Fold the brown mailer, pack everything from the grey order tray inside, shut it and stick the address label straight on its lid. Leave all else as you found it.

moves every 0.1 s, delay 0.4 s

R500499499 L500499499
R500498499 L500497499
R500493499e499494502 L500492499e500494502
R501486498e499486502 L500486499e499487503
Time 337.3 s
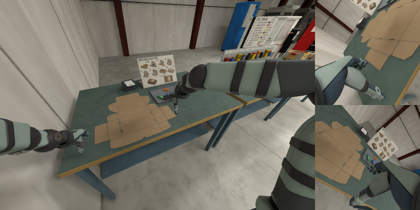C539 R521585355499600500479500598081t513490603i518589604m503590605r489590602e572517282 L413617323500600500519500402080t513510603i518411604m503411605r489410602e436515260 E488539

R501480498e499481501 L501480499e499481502
R500475499e499479500 L501476499e501479499
R500473499e498479500 L500474499e501479498
R500477499e499480501 L500477499e501480500
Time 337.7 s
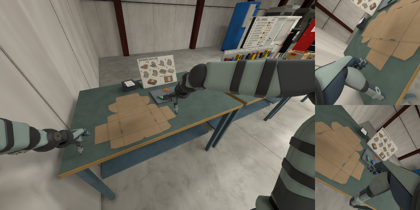C539 R521584355500600500479500598081t513490603i518589604m503590605r489590602e572518281 L413617323500600500519500402080t513510603i518411604m503411605r489410602e436516259 E488539

R500479499e499481502 L500479499e500481502
R500480499e499481502 L500480499e500481502
R501480499e499480501 L500480499e499481501
R501480499e499480501 L500480498e499481501
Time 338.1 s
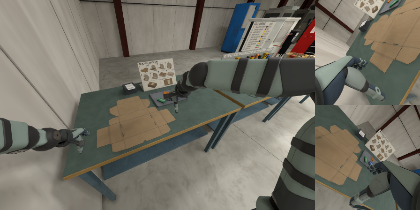C539 R521583355499600500479500598081t513490603i518589604m503590605r489590602e572518281 L413616323500600500519500402080t513510603i518411604m503411605r489410602e437515259 E488539

R500480498e499481502 L500480498e500481502
R500479498e499481502 L500479499e500481502
R500479499e499480502 L501480499e499481502
R500479499e499480502 L501480499e499481502
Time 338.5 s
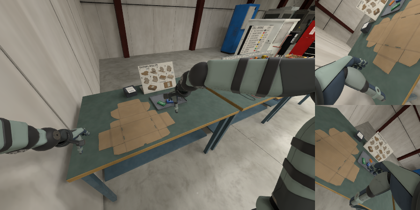C539 R521583355499600500479500598081t513490603i518589604m503590605r489590602e572518281 L413616323500600500519500402080t513510603i518411604m503411605r489410602e437515258 E488539

R500481499e499481502 L500480499e499481503
R500484499e499482503 L500484499e498483505
R501490499e499487504 L500490499e498488506
hold
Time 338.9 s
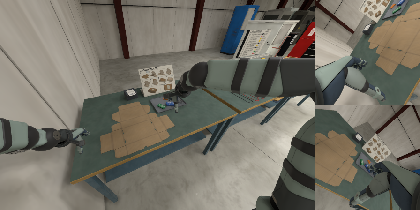C539 R521583355499600500479500598081t513490603i518589604m503590605r489590602e572518281 L413616323500600500519500402080t513510603i518411604m503411605r489410602e437515258 E488539

hold
hold
hold
hold
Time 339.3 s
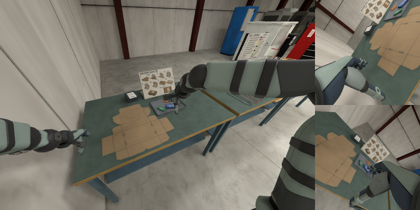C539 R521585355500600500479500598081t513490603i518589604m503590605r489590602e572517282 L413618323500600500519500402080t513510603i518411604m503411605r489410602e436515260 E488539

B501498501
B505491505
B511480512
B517469519
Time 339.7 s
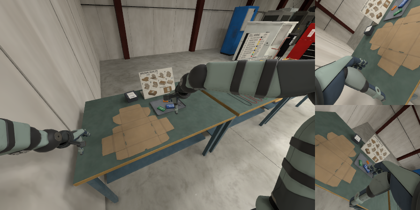C539 R521585355500600500479500598081t513490603i518589604m503590605r489590602e572517281 L413618323500600500519500402080t513510603i518411604m503411605r489410602e436515260 E488539

B522459524
B527452528
B529448530
B530447531
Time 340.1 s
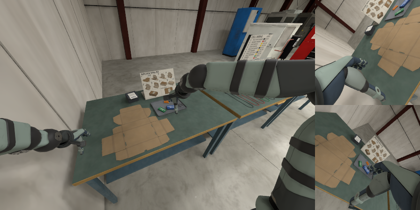C538 R522584356500600500479500598081t513490603i518589604m503590605r489590602e573517282 L414618324500600501519501402080t513510603i518411604m503411605r489410602e437515261 E488539

B529448531
B526453528
B522460524
B517469518
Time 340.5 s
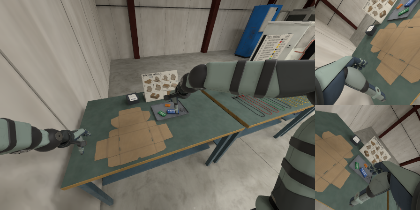C539 R521585356499600500479500598081t513490603i518589604m503590605r489590602e570517279 L413617323499600500519500402080t513510603i518411604m503411605r489410602e434515258 E488539

B511480512
B505491505
hold
hold
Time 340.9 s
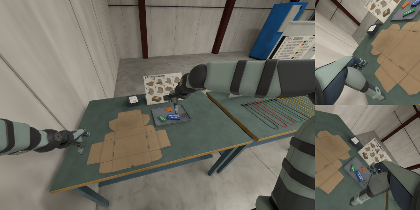C539 R521585355499600500479500598081t513490603i518589604m503590605r489590602e570517279 L413617322499600500519500402080t513510603i518411604m503411605r489410602e434515258 E488539

R499499498
hold
hold
E506506
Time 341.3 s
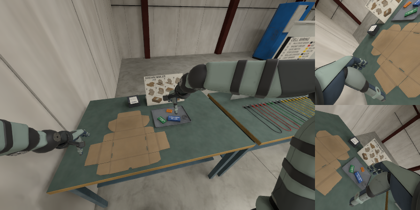C539 R521584355500600500479500598081t513490603i518589604m503590605r489590602e572517281 L413617322500600500520500402080t513510603i518411604m503411605r489410602e436515259 E488539

E524523
E543541
R499498497 E548547
E535534
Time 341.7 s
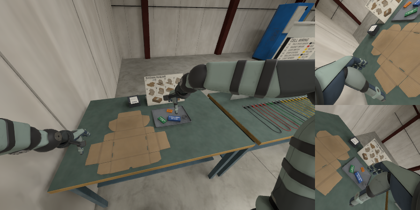C539 R521585355499600500479500598081t513490603i518589604m503590605r489590602e572517281 L413617323500600500519500402080t513510603i518411604m503411605r489410602e436515260 E488539

hold
hold
hold
hold
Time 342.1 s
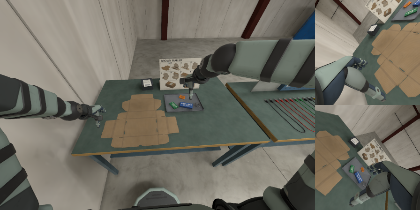C548 R541581352500600500495500600081t513490603i518589604m503590605r489590602e580514271 L430614337500600500503500400080t513510603i518411604m503411605r489410602e442512272 E498548

hold
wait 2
L501501499500501500500
L505505500499502500500
L510509501498504500500e494506508
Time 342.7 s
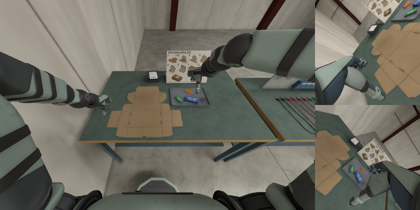C550 R546581351499600500499500600081t513490603i518589604m503590605r489590602e581513268 L434614341500600500499500400080t513510603i518411604m503411605r489410602e444511274 E500550

L514514501498506500500e489508510
L518518501497508500500e487511514
L523522502497510499500e486514517
L527524503497511499500e484518519
L531524503498512498500e482521519
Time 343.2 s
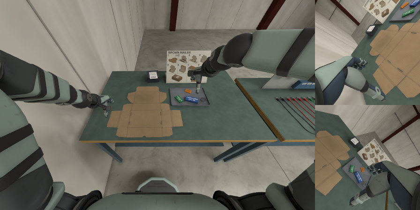C550 R546581351499600500499500600081t513490603i518589604m503590605r489590602e581513268 L436616341500600499496499400080t513510603i518411604m503411605r489410602e443512276 E500550

L534523503498512497500e480523519
L536522503499513497500e477527520
L536518503500512496500e476530518
L534514505501511495500e475532516
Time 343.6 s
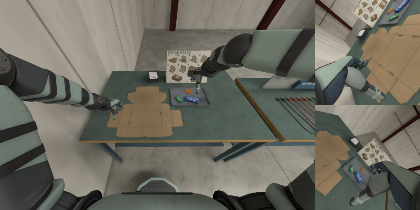C550 R546581351499600500499500600081t513490603i518589604m503590605r489590602e581513268 L446626342500600494481494402080t513510603i518411604m503411605r489410602e437518283 E500550

L530510507502509495500e474535514
L525506510503507495500e473537511
L517502513504505495500e473538507
L509499515504503496500e473538503
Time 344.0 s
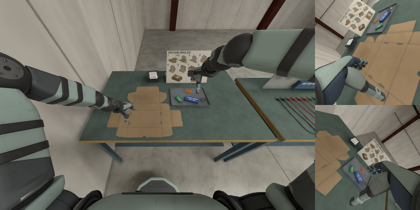C550 R546581351499600500499500600081t513490603i518589604m503590605r489590602e581513268 L464636344504600492461494408080t513510603i518411604m503411605r489410602e424532292 E500550

L499497517504500497500e473539500
L488496518505498498500e474537496
L478495518504497498500e475535492
L469496517503495499500e476531488
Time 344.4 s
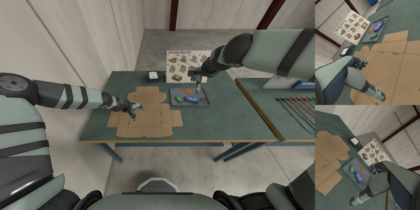C550 R546581351499600500499500600081t513490603i518589604m503590605r489590602e581513268 L474638349510599495452500412080t513510603i518411604m503411605r489410602e415544295 E500550

L461497515503494501500e478528486
L455498511502493502500e479528484
L450499507501493503500e481523483
L449500504500493504500e484518484
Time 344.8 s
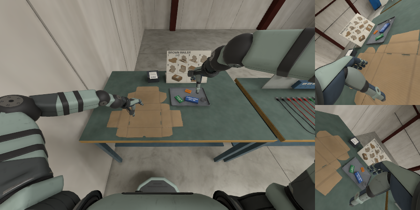C550 R546581351499600500499500600081t513490603i518589604m503590605r489590602e582513268 L470636358514599501453508412080t513510603i518411604m503411605r489410602e403560293 E500550

Re499500502 L449500500499493504500e486515483
L453501497499494504500e488513483
L457501495499495504500e491510487
L462500493499495503500e492506488
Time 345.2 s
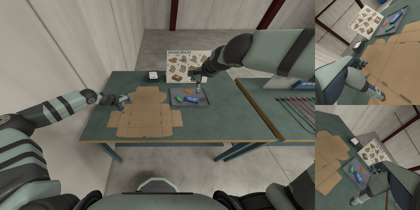C550 R546581351499600500499500600081t513490603i518589604m503590605r489590602e582513268 L450635364511599505462509408080t513510603i518411604m503411605r489410602e393571285 E500550

L469499493499496503500e494506490
L476499493499497503500e496505493
L484500495499498502500
L493499497
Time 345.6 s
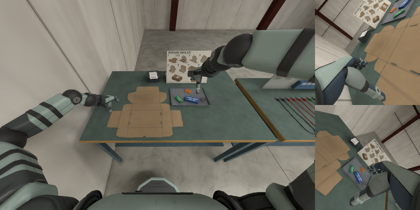C550 R546581351500600500499500600081t513490603i518589604m503590605r489590602e582513268 L428637364505600505471506405080t513510603i518411604m503411605r489410602e387577277 E500550

hold
L501499499
hold
hold
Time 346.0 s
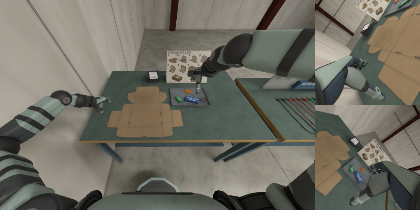C550 R546581351500600500499500600081t513490603i518589604m503590605r489590602e582513268 L417637362501600504475504403080t513510603i518411604m503411605r489410602e385579273 E500550

hold
hold
L502498498
L502498497
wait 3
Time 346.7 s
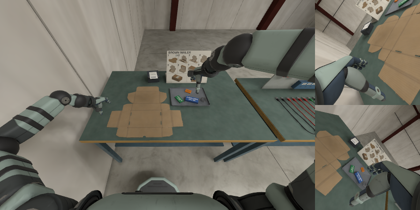C550 R546581351500600500499500600081t513490603i518589604m503590605r489590602e582513268 L416637362501600503475503403080t513510603i518411604m503411605r489410602e385579273 E500550

R500500499
R498503500500499500500
R494507501500497500500e501507510
R490511503500495500500e503511515
R487514505500493500500e503513519
R484518505500492500500e503516522
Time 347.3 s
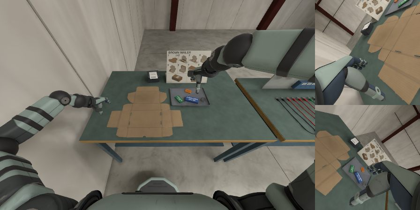C550 R546581351500600500500500600081t513490603i518589604m503590605r489590602e582513268 L416636361501600503475503403080t513510603i518411604m503411605r489410602e384579272 E500550

R481522505501492500500e504521525 L501499499
R479524506501491501500e505525527
R479525506501491501500e506529528
R480526505501491502500e506533527
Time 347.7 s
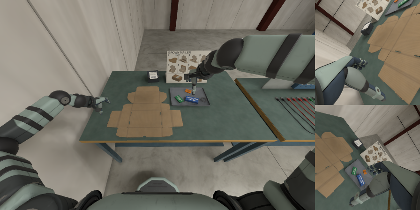C550 R541585353500600500492500600081t513490603i518589604m503590605r489590602e583517274 L416636361501600503475504403080t513510603i518411604m503411605r489410602e384579272 E500550

R482527504502492503500e507537525
R485527504502494503500e507540523
R488527504502495502500e507543522
R492527504502496502500e508544518
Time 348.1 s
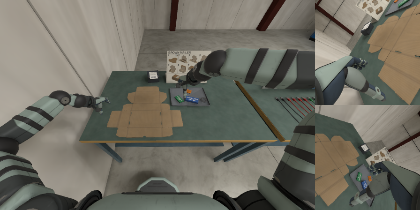C550 R532596356499600500479499598081t513490603i518589604m503590605r489590602e585527285 L416636361501600503475504403080t513510603i518411604m503411605r489410602e384579272 E500550

R498527505502498502500e507544514
R503527504e507544510
R508526503501501501500e508543506
R511525502501502500500e507541504
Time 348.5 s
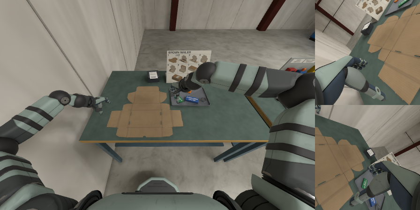C550 R525608358496600503470496595081t513490603i518589604m503590605r489590602e588544294 L416636361501600503475503403080t513510603i518411604m503411605r489410602e384579272 E500550

R514524502500503499500e506537501
R516523501500503498500e506532499
R518522500500503498500e507528496
R516519499499503498500e505525496
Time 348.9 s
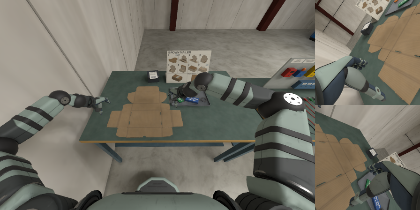C550 R526621361494600505469494595081t513490603i518589604m503590605r489590602e593567299 L416636361501600503475503403080t513510603i518411604m503411605r489410602e384578272 E500550

R514515498499503498500e504521496
R512512497500502498500e503515496
R509508498500501499500e502510497
R504503499e500505499
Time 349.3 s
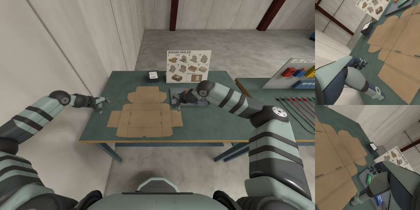C550 R532630362496600504473495596081t513490603i518589604m503590605r489590602e596577297 L416636361501600503475503403080t513510603i518411604m503411605r489410602e384578272 E500550

hold
hold
hold
hold
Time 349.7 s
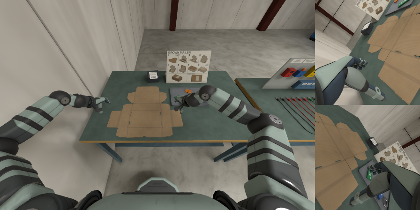C550 R537636362499600504476496597081t513490603i518589604m503590605r489590602e597584296 L416636361501600503475503403080t513510603i518411604m503411605r489410602e384579272 E500550

R501499498
R501498497
hold
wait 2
Lt502499500i500499500
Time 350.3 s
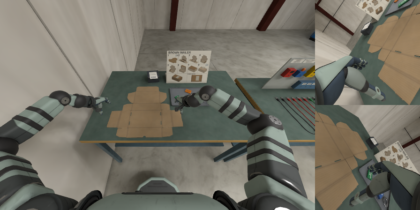C550 R537637362499600503476496597081t513490603i518589604m503590605r489590602e597585295 L416636361501600503475503403080t513510603i518411604m503411605r489410602e384579272 E500550

Lt523485502i501495498m500495499r500499500
Lt545460494i502481490m500484497r499491497
Lt549436478i504473482m500474491r498479490
Lt524423462i504476482m500468483r497476485
Lt493435463m500476484r497482488
Li501495495m500488490r498491492
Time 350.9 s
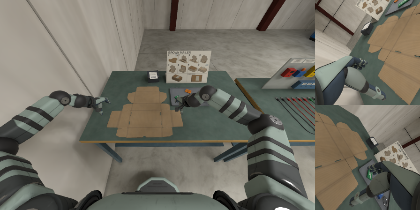C550 R537636362499600504476496597081t513490603i518589604m503590605r489590602e598585295 L416636361501600503475503403080t517508604i518410604m503410605r489410602e384579272 E500550

Lt486485492i500500499r499496496
Lt493498502i501505504m500513510r500503502
Lt494507509i502512510m501554518r501531515
Lt488513513i502516512m501587493r504573504
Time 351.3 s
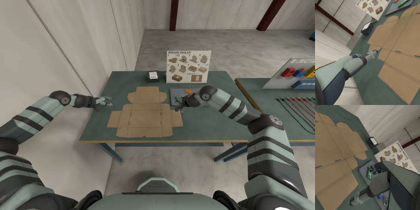C550 R537636362499600504476496597081t513490603i518589604m503590605r489590602e598585295 L416636361501600503475503403038t565431572i522383586m503376591r487386589e384579272 E500550

Lt481517512i501519512m501578459r506581468
Lt484511506m501544452r505556451
Lt489508504i500509505r502519460
Lt496502500m500501491
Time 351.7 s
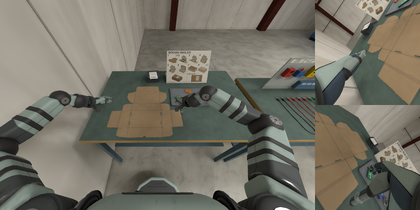C550 R537636362499600504476496597081t513490603i518589604m503590605r489590602e598585295 L416636361501600503475503403016t548417568i523387589m503389599r486390592e384579272 E500550

Lt499503502m500500495r500500494
Rt502501500i500501500 Lt500502501m500499496r500499496
Rt523515502i501505498m500505499r500502500 Lt500502500i500501500
Rt545540494i502519490m500516497r499509496 Lr500499498
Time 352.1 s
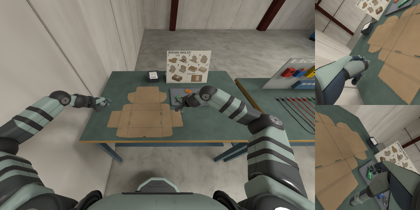C550 R537636362499600504476496597081t513490603i518589604m503590605r489590602e598585295 L416636361501600503475503403000t529432579i524405601m505467559r492470556e384579272 E500550

Rt549564478i504527482m500525492r498521490 Lt499500499
Rt524577462i504524482m500531484r497523487
Rt493565463m500520487r497522483
Ri501505495
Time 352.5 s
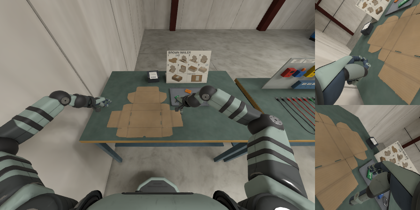C550 R537636362499600503476496597081t517492604i518590604m503590605r489590602e598585295 L416636361501600503475503403000t528434580i524407602m505467554r492469550e384579272 E500550

Rt486516491i500500499r499506494
Rt493502501i501495504m501486510r499498502
Rt494493510i502488510m501444515r501468518
Rt488487514i502484512m501414488r504425508
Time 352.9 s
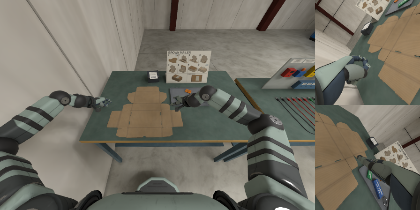C550 R537636362499600503476496597038t564569572i522617586m503622592r487614589e598585295 L416636361501600503475503403000t527435579i524408602m505466554r492469549e384579272 E500550

Rt482482514i501481512m501425458r506416471
Rt483488507m501461450r505442451
Rt488493503i500491505r503480459
Rt495497500m500500489
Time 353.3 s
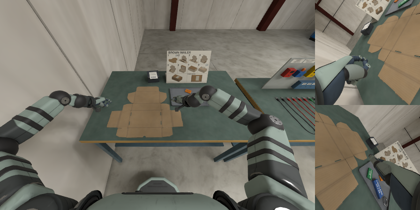C550 R537636362499600504476496597014t548583567i523613589m504607601r486613589e598585295 L416636361501600503475503403000t527435579i524408602m505466554r492469549e384579272 E500550

Rm500501496r500500495
R501507501t500498500r500501496 L501507501
R501526508t500499500i500499500 L500526508
R501542514500500499500 L500542514
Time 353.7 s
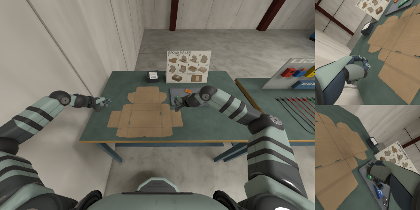C550 R537636362499600504476496597000t529568580i524595601m505533558r492531556e598585295 L416636361501600503475503403000t527435579i524408602m505466554r492469549e384579272 E500550

R501548516e487523503 L500547517
R501541513e488521502 L500539514
R501522505e493512501 L500520505
L501503499
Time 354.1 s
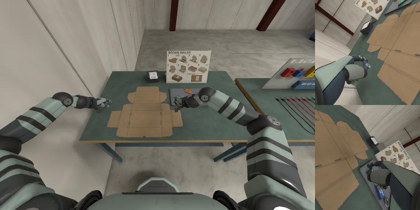C550 R537641364499600504476496597000t527566580i524593602m505534554r492531550e597587296 L416642363501600503475503403000t527435579i524408602m505466554r492469549e385581274 E500550

hold
hold
R504514506 L504513506
R507527512 L507527512
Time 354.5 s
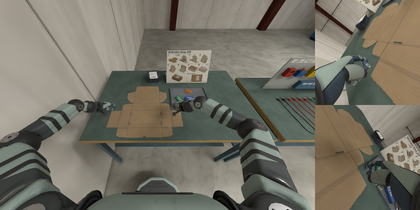C550 R537658369500600503476497597000t527566580i524592602m505534554r492532550e593594295 L416658368501600503475503403000t527435579i524408602m505466554r492469549e390587278 E500550

R507529510 L507529511500500501500
R505523506500501500500 L505523506
R503518501 L503517501e511514506
R501514498 L500513498
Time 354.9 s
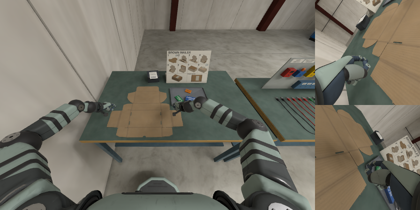C550 R539661371500600504476496597000t527566580i524592602m505534554r492532549e591596297 L417661371502600503475503403000t527435579i524408602m505466554r492469549e394590283 E500550

R500508498 L500508497
hold
hold
hold
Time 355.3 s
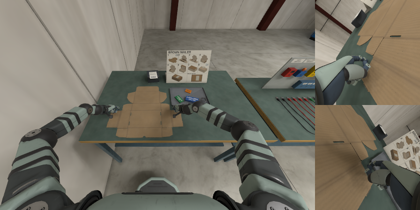C550 R540671373500600503477497597000t527566580i524592602m505534554r492532549e589599296 L419671373501600503475503403000t527435579i524408602m505466554r492469549e397594284 E500550

R497502496e498505499 L503503496
R494502493i501499501 L507502493i500503502
R492501491499499500500 L509501491
R492500490 L509501489i502505502
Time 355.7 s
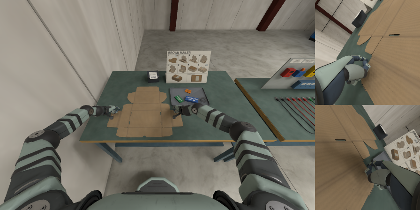C550 R540672374499600504477496597000t527566580i524593601m505534554r492532549e588600297 L419672374502600505476505403000t527435579i524406601m505466554r492469549e397595286 E500550

R495500485i502497501 L507501485i502504502
R499501479i502496502 L503501480i503504502
R500501472i502495502 L501501472i502505502
R500500467i501494502 L502501466
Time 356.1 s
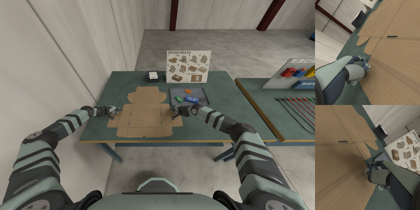C550 R538673372499600505477495597000t527566580i523595601m505534554r492532549e589601296 L421672372501600505476505403000t527435579i523405601m505466554r492469549e396595284 E500550

R501500464e516504487 L502501463i501507502
R502501464i500494502 L502501464
R503501464 L502501465i500506502
R503501465 L503501465i500508502
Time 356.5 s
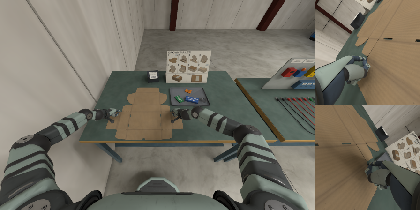C550 R537673364499600504477496597000t527566580i525596601m505534554r492532549e593601293 L422672364501600504476505403000t527435579i525403601m505466554r492469549e392594278 E500550

R505501466i499495501 L505501465i499508502
R506501468e513501486 L506501468e492499483
R505501479e508502490 L504502479i499507502
Ri499495502 L502502491i499507502
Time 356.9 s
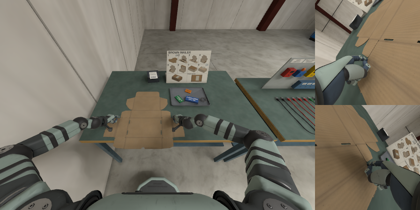C550 R537672350499600504477496597000t527566580i525593602m505534554r492532549e601602287 L423672351501600504476505403000t527435579i525406601m505466554r492469549e385591269 E500550

Ri499495502 Li499507502
hold
R502499499 L499500499499501500500
R505491502i499497501 L494491506499504500500
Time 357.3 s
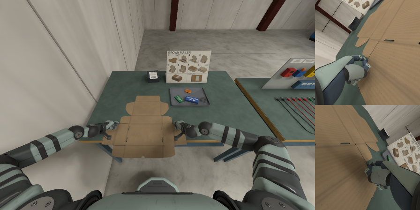C550 R539673339499600504477496597000t527566580i525592602m505534554r492532549e606602282 L425672340501600505476505403000t527435579i524409602m505466554r492469549e381590262 E500550

R506481505 L489482515500507499500i500505502
R498479500500497500500i500502500 L489486523502512497500i500497500
R488483493500493499500i500504499 L489497526503516496500i501493499
R482487489499491498500 L489502528503518495500i500493498
